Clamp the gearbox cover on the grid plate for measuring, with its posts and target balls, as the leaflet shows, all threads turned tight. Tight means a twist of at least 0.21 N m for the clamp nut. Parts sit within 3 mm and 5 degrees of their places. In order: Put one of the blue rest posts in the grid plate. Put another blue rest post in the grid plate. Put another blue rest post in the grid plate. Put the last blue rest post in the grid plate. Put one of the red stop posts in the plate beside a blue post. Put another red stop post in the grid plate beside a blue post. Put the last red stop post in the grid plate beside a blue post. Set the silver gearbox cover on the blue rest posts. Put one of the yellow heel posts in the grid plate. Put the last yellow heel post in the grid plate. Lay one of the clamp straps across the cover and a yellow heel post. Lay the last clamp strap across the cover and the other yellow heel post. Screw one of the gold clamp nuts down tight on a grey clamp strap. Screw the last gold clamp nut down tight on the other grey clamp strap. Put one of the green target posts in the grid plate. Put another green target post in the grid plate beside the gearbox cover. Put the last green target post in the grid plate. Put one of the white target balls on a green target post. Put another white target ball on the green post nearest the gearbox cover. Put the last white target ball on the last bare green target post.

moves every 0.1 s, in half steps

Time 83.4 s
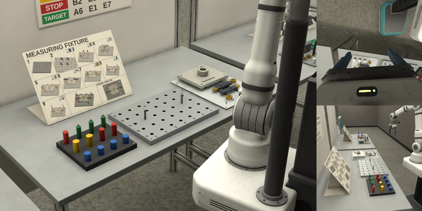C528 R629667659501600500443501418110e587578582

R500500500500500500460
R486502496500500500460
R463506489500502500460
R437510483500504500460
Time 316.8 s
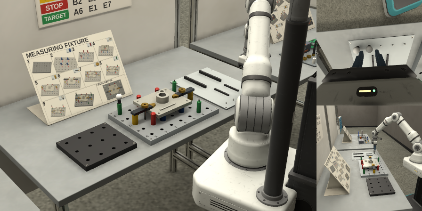C528 R602722709500600500424500435034e589608635

hold
R500518500500500500505
R500536500
R499548498
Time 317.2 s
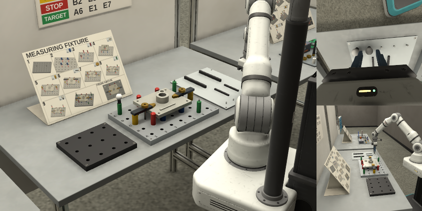C528 R602726709500600499424500435039e589610637

R500542500
R501528497
hold
hold
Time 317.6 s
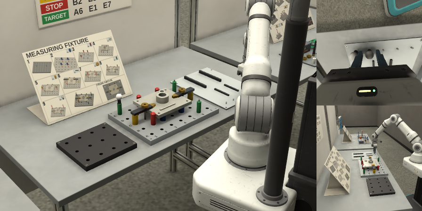C528 R602731709500600500424500435039e590613639

R500500500500500500461
hold
R500500500
hold
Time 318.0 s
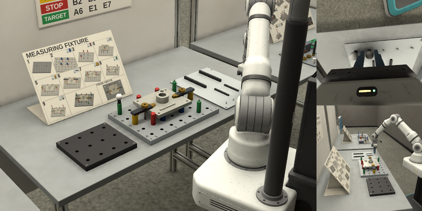C528 R602731709500600500424500435025e590613639

hold
hold
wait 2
R500478500
R497456499
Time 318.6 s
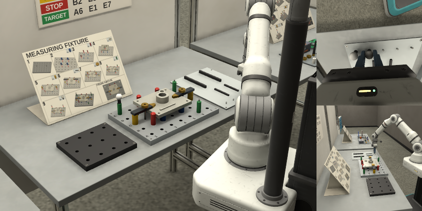C528 R602730709500600499424500435023e590612638

R484436489
R468434473
R446440457
R429450443500500500500
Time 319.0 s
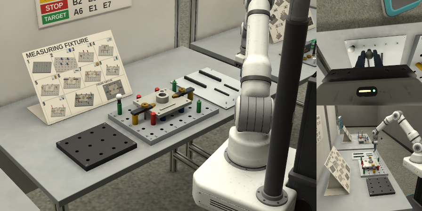C528 R596717704500600500424500435023e586603630

R420462436
R417470434
R415476433
R414482431
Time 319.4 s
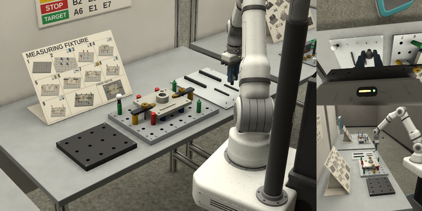C528 R579711691500600500424501435023e577593619

R414486429
R414488431
R414492431
R414496431
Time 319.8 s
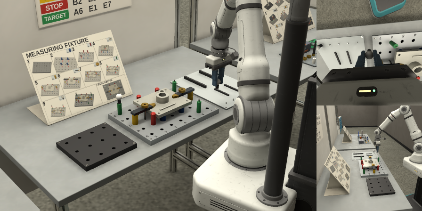C528 R564708678500600500424501435023e570587608

R420500436
R429502443
R443508455
R460512467
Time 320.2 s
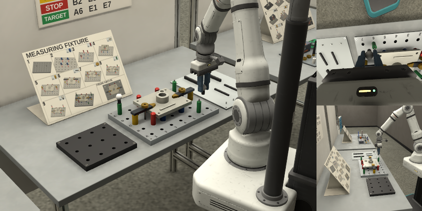C528 R548709666500600500424500435023e565585601

R480510483
R494504494
hold
R500500500
hold
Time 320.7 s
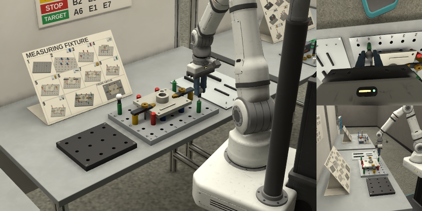C528 R544710663500600500424500435023e564585601

R501506502
R500512500
R500514500
R500514500
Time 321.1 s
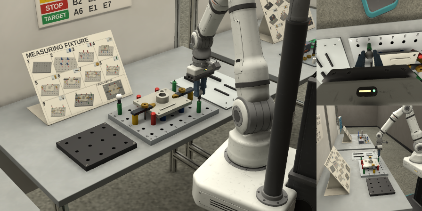C528 R544713663500600500424500435023e563585602

R500516500
R500518500
hold
hold
R500508500
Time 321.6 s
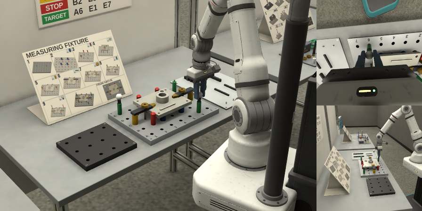C528 R544715663500600500424500435023e563586604

R500514500
R500518500
R500522500
hold
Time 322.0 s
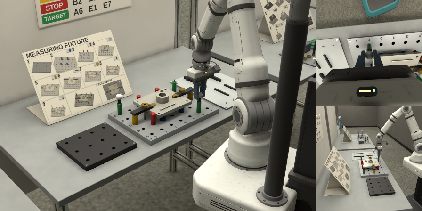C528 R544715663500600500424500435024e563586605

hold
R502510499
R502504499
R502502499
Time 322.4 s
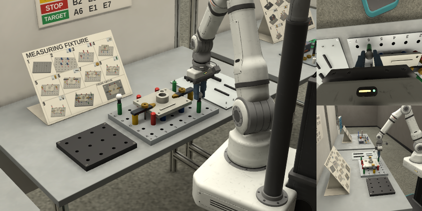C528 R544716663500600500424500435023e563587605

hold
hold
R500502500499500498514
hold
hold
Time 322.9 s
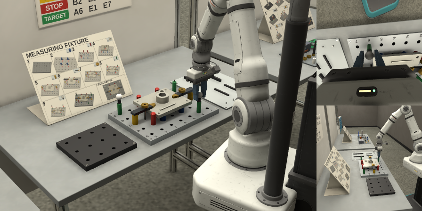C528 R544716663500600500424500435036e562587605

hold
hold
hold
R500464500
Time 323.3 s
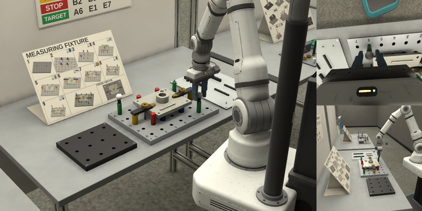C528 R544716663500600500424500435037e562587605

R503430503
R520416515
R540432531
R564452553
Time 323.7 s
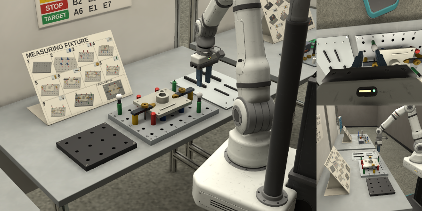C528 R550701667500600500424500435037e567583597

R581468566
R591484573
R594494576500500500500
R594504574
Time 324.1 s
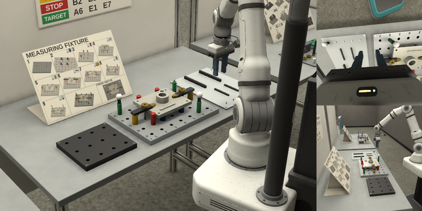C528 R568697682500600500424499435037e572585604

R592508575
R592514575
R592520575
R591528573
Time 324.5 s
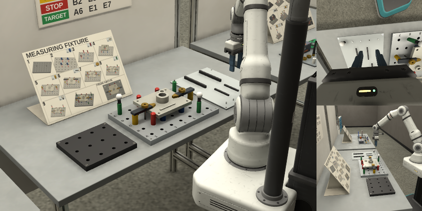C528 R585700695500600499424499435037e580592617

R589534574502500499500
R586542571
R583550567
R569560557
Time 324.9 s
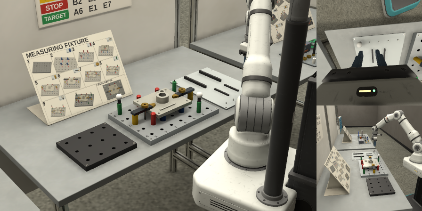C528 R603708710500600500424499435037e588603630

R555566545
R535564529
R518554515
R506532506
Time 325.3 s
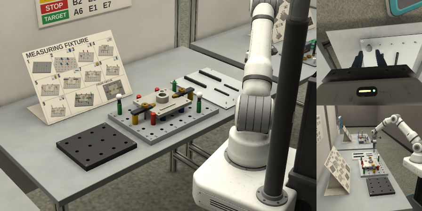C528 R611721716500600500424500435037e593614639

hold
hold
hold
R500518500
R500536500
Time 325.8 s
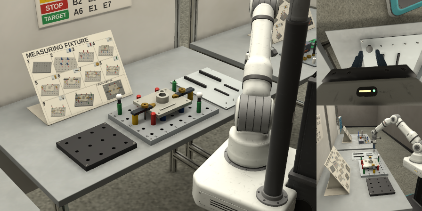C528 R611722717500600500424500435037e593615640

R500548500
R500544500
R499528498
hold
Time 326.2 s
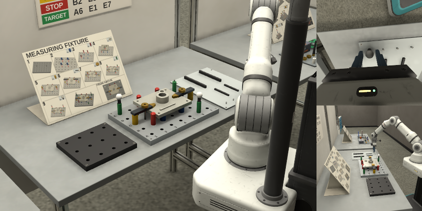C528 R611731717500600500424500435037e594619642

hold
R500500500500500500463
hold
hold
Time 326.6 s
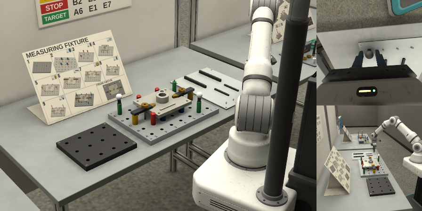C528 R611731717500600500424500435031e594619643

hold
hold
hold
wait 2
R500478500
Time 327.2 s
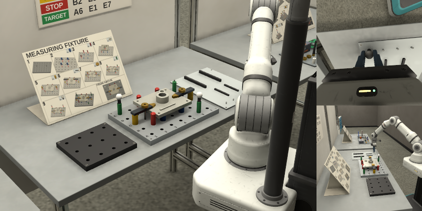C528 R611731717500600500424500435023e594619643

R498456501
R479438499
R454434496
R424442493
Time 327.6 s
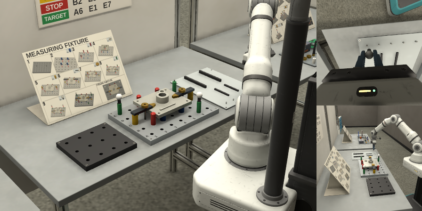C528 R607720716500600500424500435023e591613639

R403452492
R391466489
R387472491
R387478489
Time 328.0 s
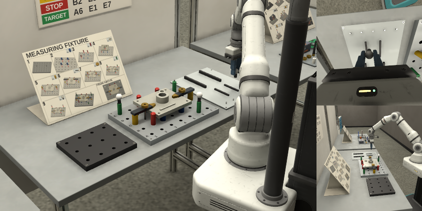C528 R586713714501600500424500435023e580607634

R385480489
R385486489
R386488491
R386490491
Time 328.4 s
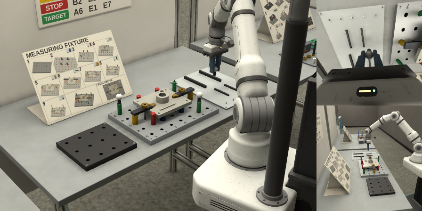C528 R562709712500600500424500435023e569604632

R385492489
R385496489
R386498491
R394502491
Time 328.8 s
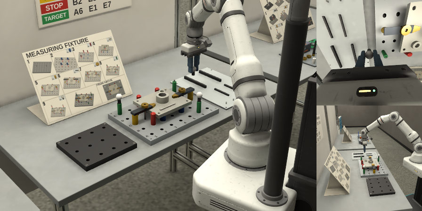C528 R539708710500600500424500435023e558605631

R405504491
R426508493
R446512495
R472510499
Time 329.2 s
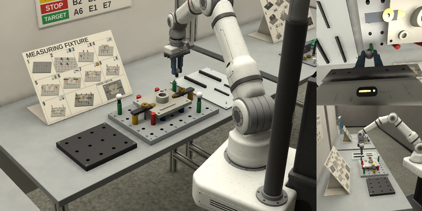C528 R524710709500600500424500435023e551608631

R489504499
R500500500
hold
hold
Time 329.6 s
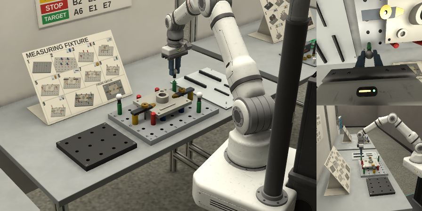C528 R521710709500600500424500435023e550609631

R500504500
R500510500
R500514500
R500516500
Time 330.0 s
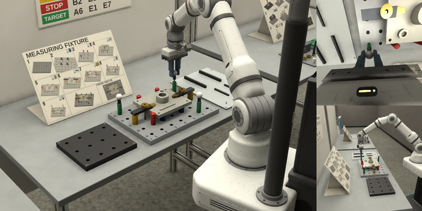C528 R521713709500600500424500435023e550609632

R500516500
R500516500
R500510500
R502504499
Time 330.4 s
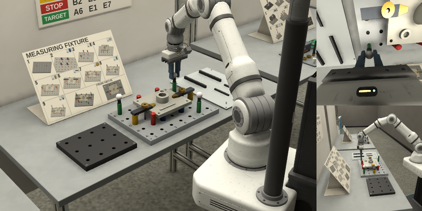C528 R521715709500600500424500435023e549610633

hold
hold
R500510500
R500514500
R500520500
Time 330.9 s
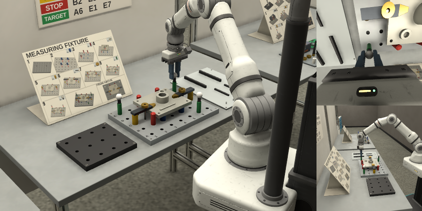C528 R521715709500600500424500435023e549611633

R500526500
hold
hold
R500516500
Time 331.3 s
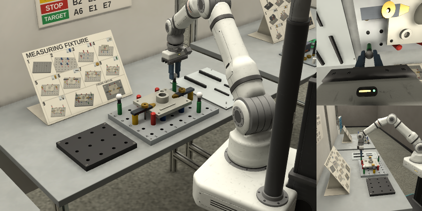C528 R521715709499600501424500435024e549611633

R502508499
R500506500
hold
hold
R500506500500500500514
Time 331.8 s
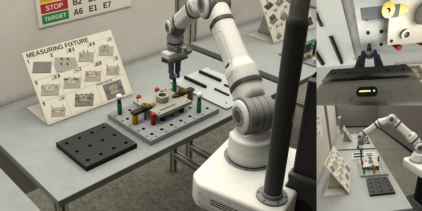C528 R521715709500600500424500435023e549611633

hold
hold
hold
hold
